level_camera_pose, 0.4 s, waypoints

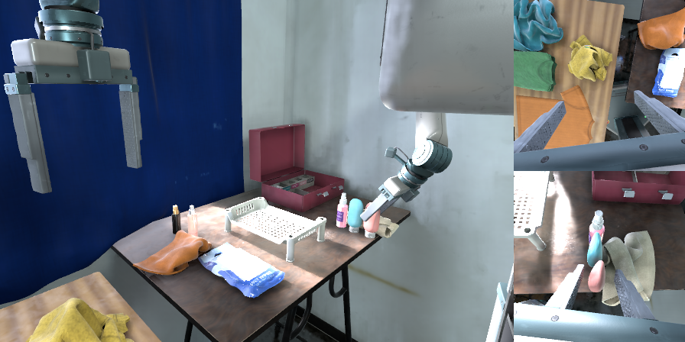R 361 386 888, -34 82 47, 80 -1 59, 57. L -233 118 425, 0 100 0, 49 0 87, 128. Base. Camera 461, 0 27 96, 100 -1 0
R590597472466582547580499559057 L442530356500600500549500587128 B500500500

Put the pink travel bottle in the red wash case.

R590597472466582547580499559052
